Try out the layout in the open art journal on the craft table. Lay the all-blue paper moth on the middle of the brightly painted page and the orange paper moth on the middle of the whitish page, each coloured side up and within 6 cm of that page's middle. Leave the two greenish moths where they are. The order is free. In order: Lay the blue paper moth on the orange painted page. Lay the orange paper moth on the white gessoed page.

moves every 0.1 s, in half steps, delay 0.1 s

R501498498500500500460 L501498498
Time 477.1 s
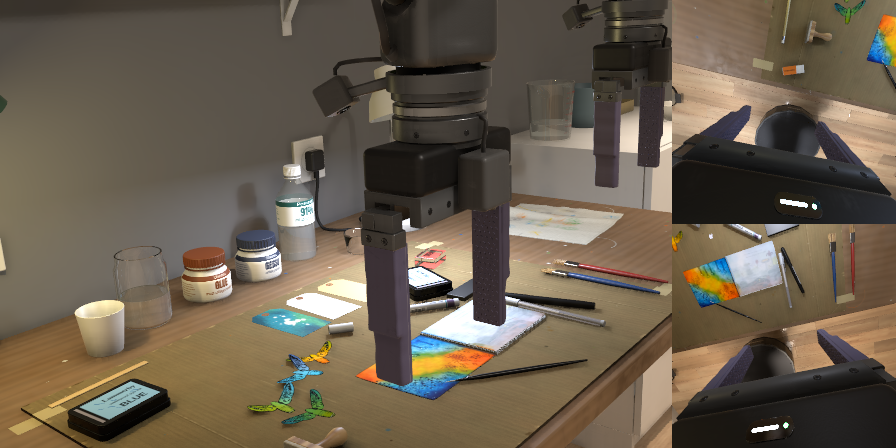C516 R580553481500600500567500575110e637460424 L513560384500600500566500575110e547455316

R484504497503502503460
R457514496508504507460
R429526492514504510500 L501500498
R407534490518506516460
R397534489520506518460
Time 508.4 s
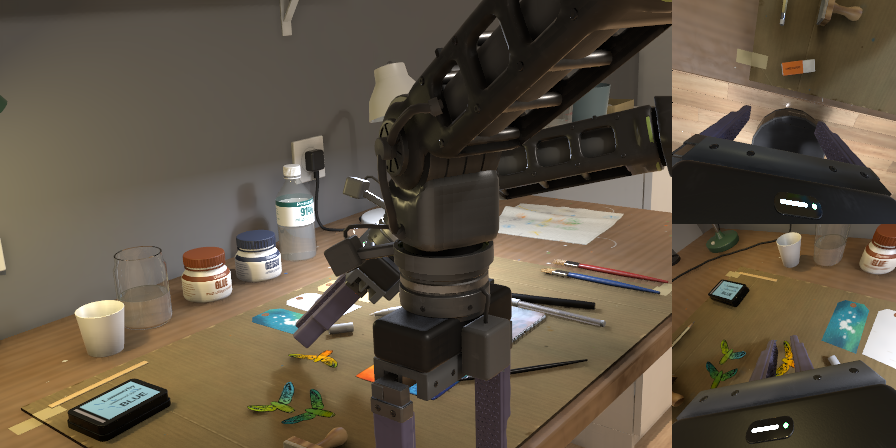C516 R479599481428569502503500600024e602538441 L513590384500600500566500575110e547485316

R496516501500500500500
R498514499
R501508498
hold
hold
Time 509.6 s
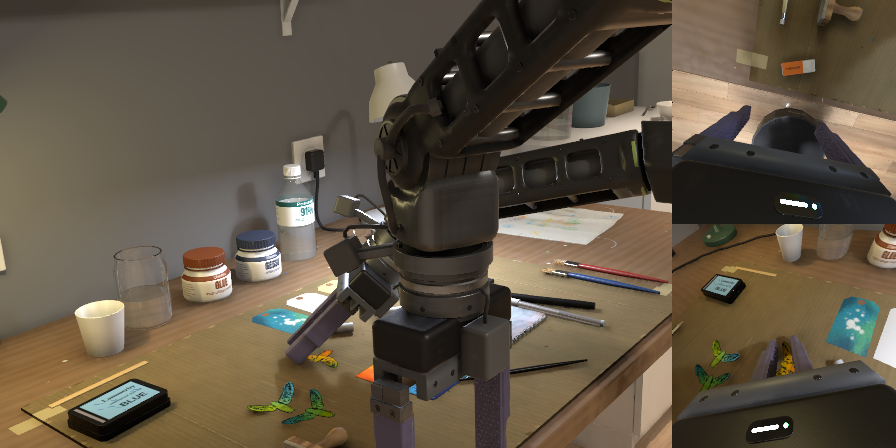C516 R477604482428570502502500600023e599543439 L513590384500600500566500575110e547485316

R502498499
R502498499500500500497
hold
R502498499500500500497
hold
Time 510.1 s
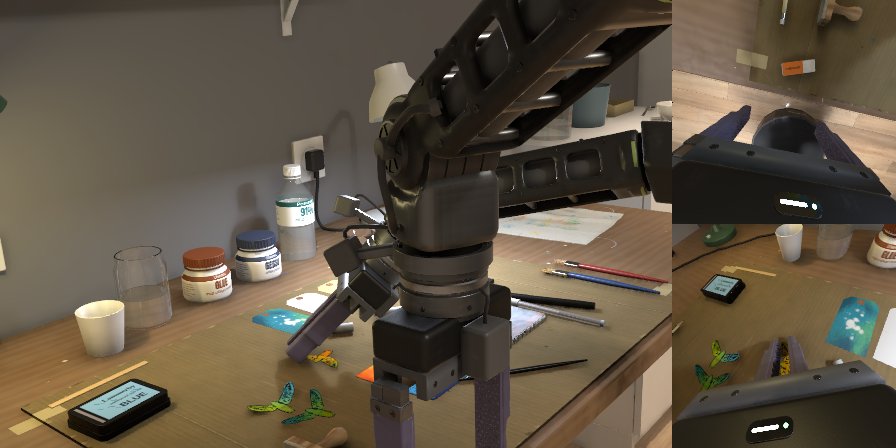C516 R477604482428570502502500600012e599543439 L513590384500600500566500575110e547485316

R502498499499500502497
hold
R502488499
R502470499502500501496
R510460501502500501509
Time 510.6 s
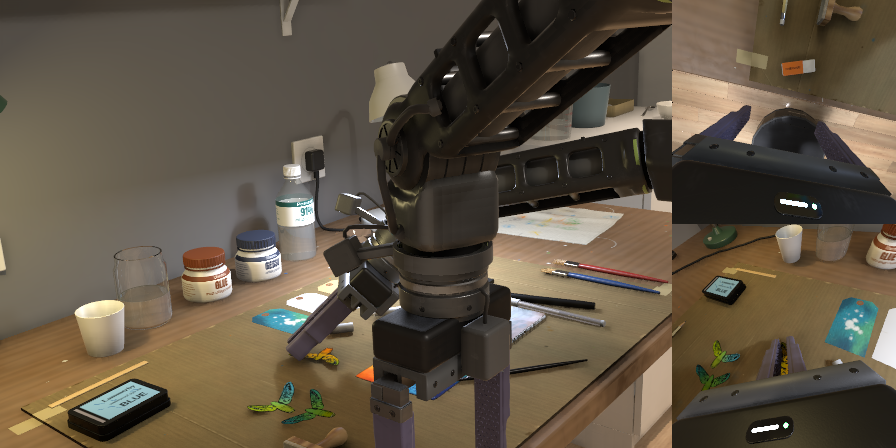C516 R477602482428569501502501600011e599542440 L513590384500600500566500575110e547485316

R520466504
R522478504
hold
R504498499
hold
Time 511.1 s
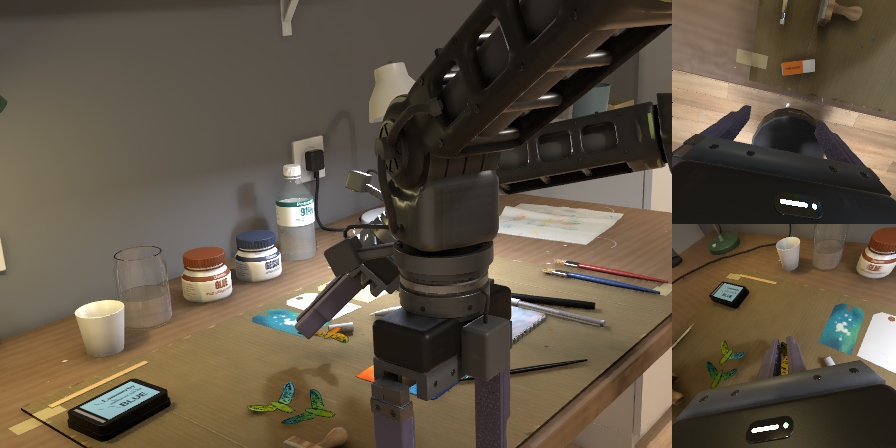C516 R480597483428569502502500600012e603536441 L513590384500600500566500575110e547485316

hold
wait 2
R523498507
R548498514
R572496523
R586498527e575478534
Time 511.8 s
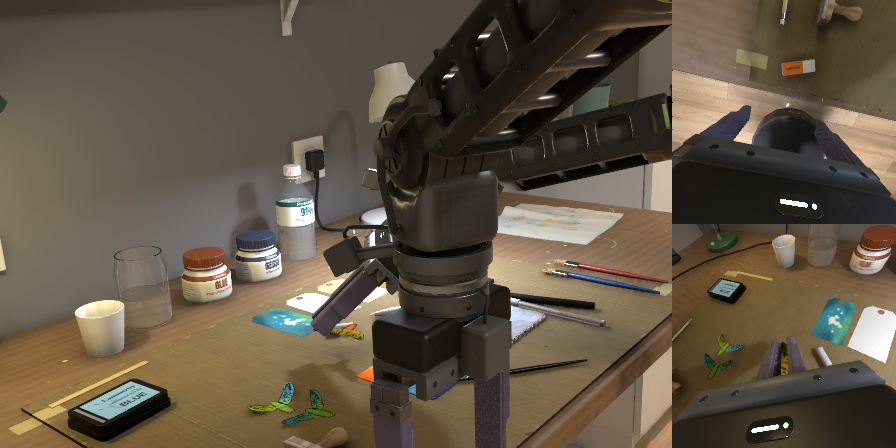C516 R490597486428569503503499600012e612531446 L513590384500600500566500575110e547485316

R592498529e580482532
R594498529
R594498529
R594498529
R592500529
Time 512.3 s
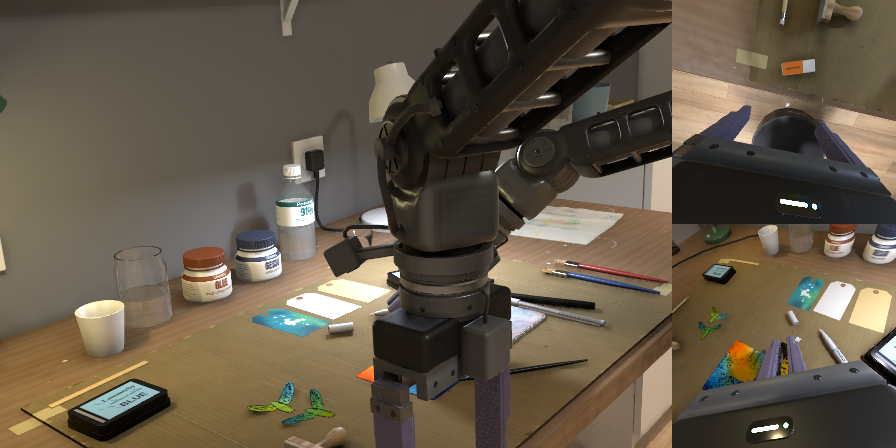C516 R515597494428569502503499600012e635526452 L513590384500600500566500575110e547484316

R588502528
R574512524
R557520519
R531526509
R510524501
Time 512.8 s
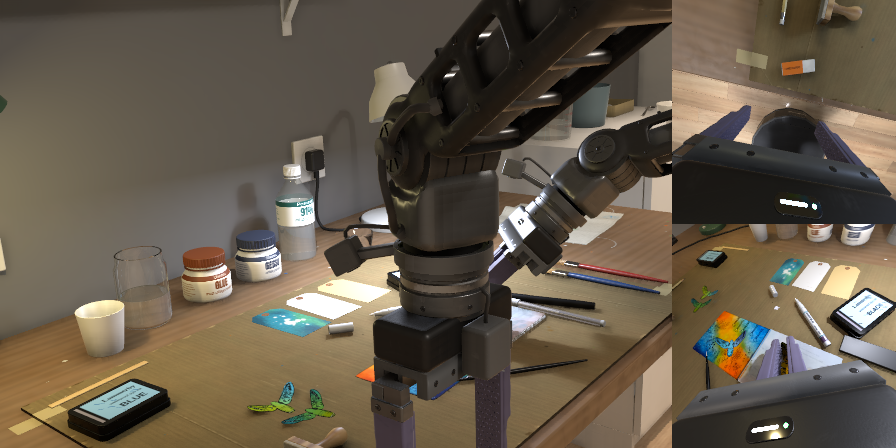C516 R532600500428569502503500600012e647526453 L514590384500600500566500575110e547484316

R502514499
R501502498501500498500
hold
hold
R500498500500500500516
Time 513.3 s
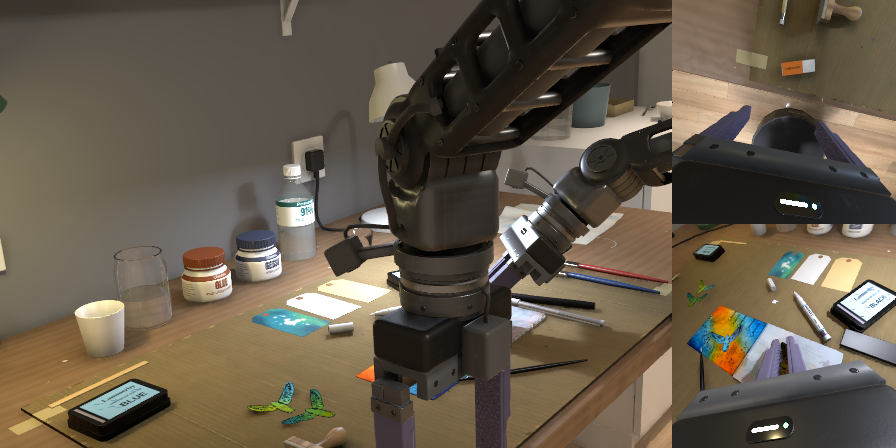C516 R532603500428570502502500600012e647528454 L513590384500600500566500575110e547484316

hold
hold
hold
hold
hold
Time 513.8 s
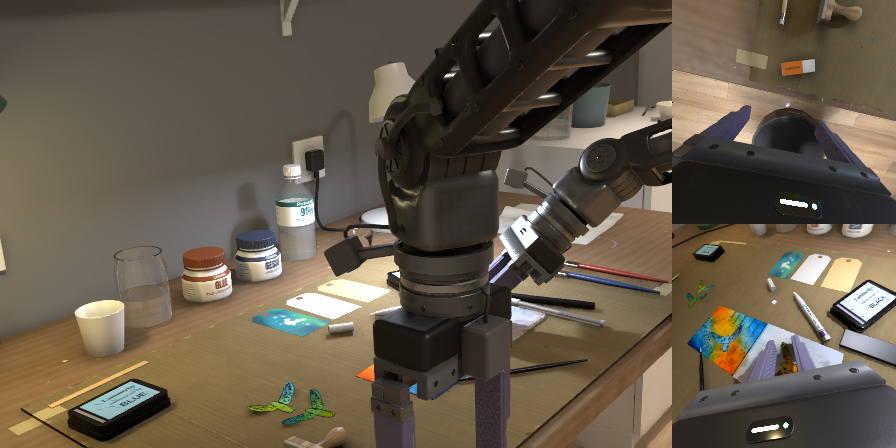C516 R532603500428570502502500600028e647528454 L513590384500600500566500575110e547484316

R502492499
R502470499
R506446495500500500540
R522426488500500500540
R542416483500500500540
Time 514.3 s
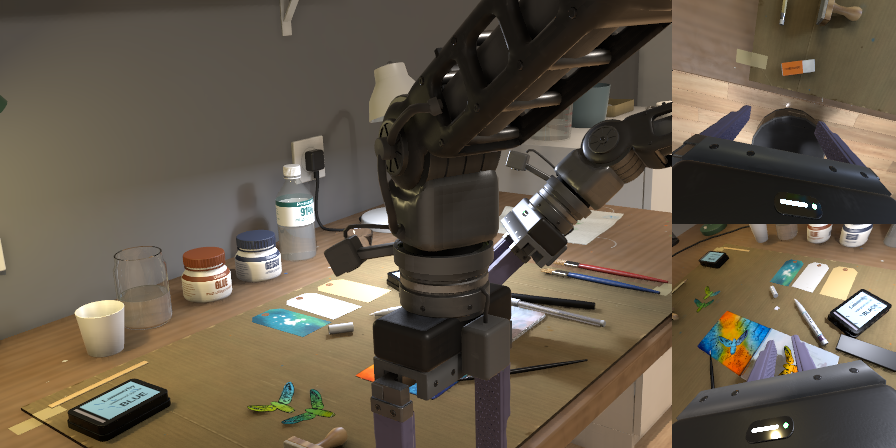C516 R533595500428570502502500600028e648524452 L513590384500600500566500575110e547484316

R559418477500500500540
R565430475500500500540
R556446479500498500540
R538464484500498500540
R519482491498498501540
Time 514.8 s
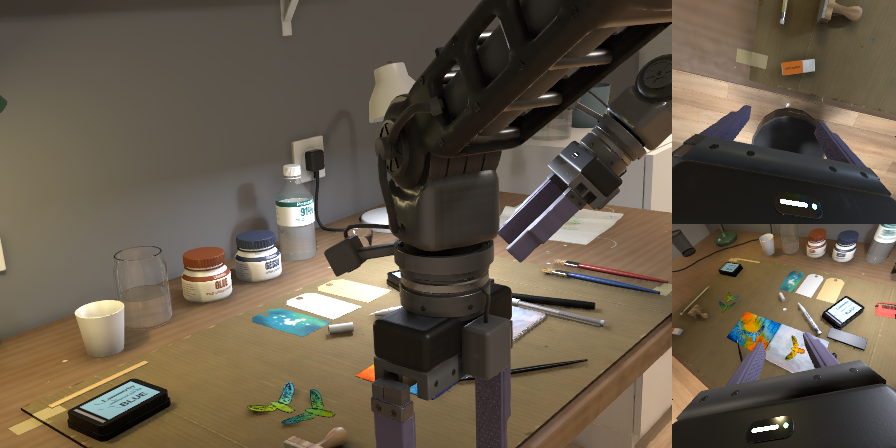C516 R548577495428570503503499600070e661509443 L514590384500600500566500575110e547484316

R506492495498500501536
R501498498500500500500
hold
hold
hold
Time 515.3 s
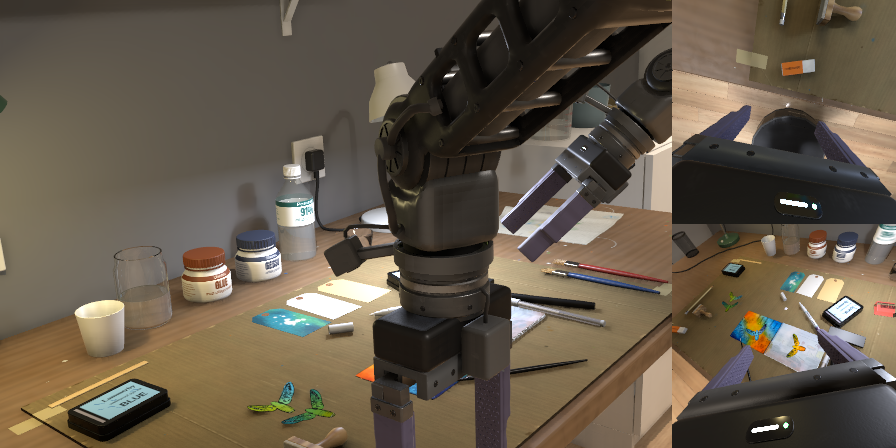C516 R550575494428569502502500600110e663508442 L513590384500600500566500575110e547484316

hold
hold
hold
hold
hold
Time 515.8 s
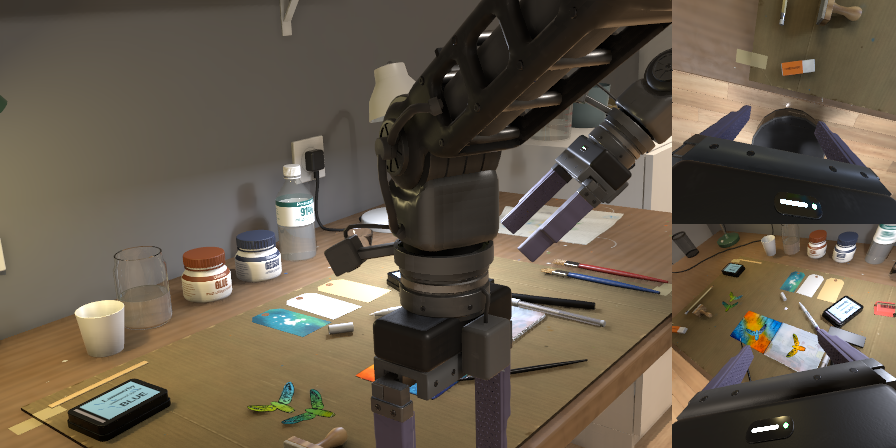C516 R550575494428569502502500600110e663508442 L514590384500600500566500575110e547484316

hold
hold
hold
hold
hold
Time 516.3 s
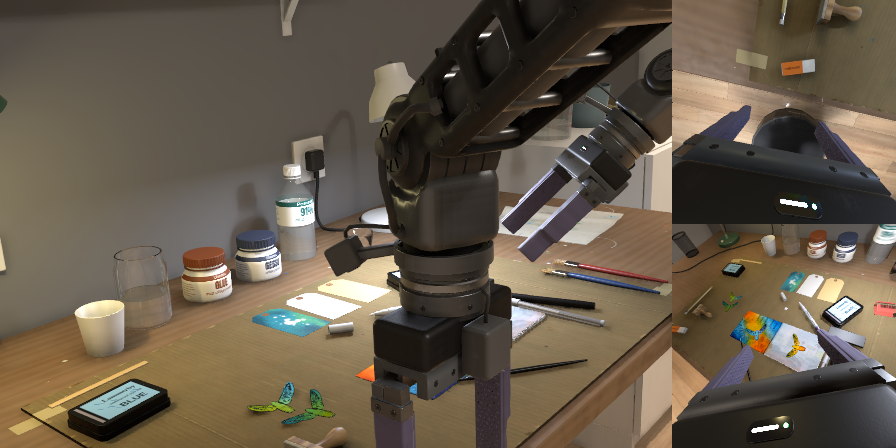C516 R550575494428569502502500600110e663508442 L514590384500600500566500575110e547484316

done
